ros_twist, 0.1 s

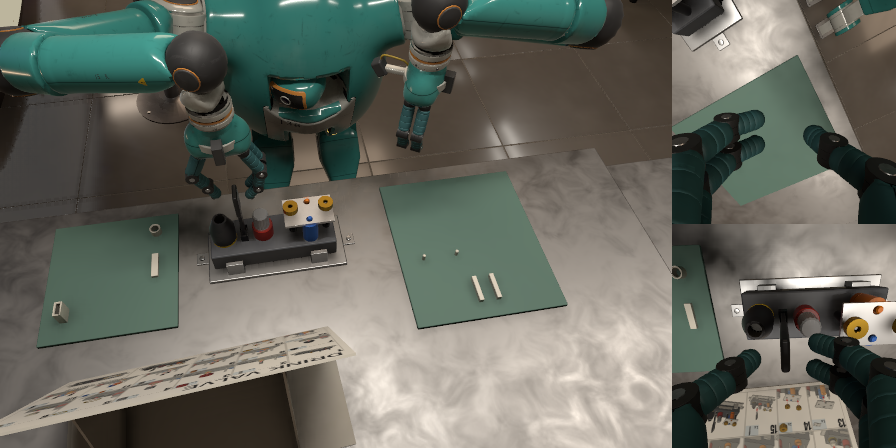R 451 -158 186, 2 2 -100, -3 100 2, 36, tips 0 -27 146, 12 27 147, -12 26 147. L 387 151 196, 0 0 -100, -86 52 0, 30, tips 0 24 145, 12 -23 146, -12 -23 147. Base. Camera 979 -81 821, -56 9 -82, 16 99 1

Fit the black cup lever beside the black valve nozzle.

right_twist: {linear: {x: -0.023, y: -0.020, z: 0.119}, angular: {x: 0.00, y: 0.00, z: 0.00}}
right_gripper: {position: 0.070}
right_thumb: {thumb_x: 0.000, thumb_y: 0.000, thumb_z: 0.000}
right_index: {index_x: 0.000, index_y: -0.021, index_z: 0.002}
right_middle: {middle_x: 0.000, middle_y: 0.000, middle_z: 0.000}
left_twist: {linear: {x: 0.000, y: 0.000, z: 0.000}, angular: {x: 0.00, y: 0.00, z: 0.00}}
left_gripper: {position: 0.030}
left_thumb: {thumb_x: 0.000, thumb_y: 0.000, thumb_z: 0.000}
left_index: {index_x: 0.000, index_y: 0.000, index_z: 0.000}
left_middle: {middle_x: 0.000, middle_y: 0.000, middle_z: 0.000}
cmd_vel: {linear: {x: 0.000, y: 0.000}, angular: {z: 0.00}}
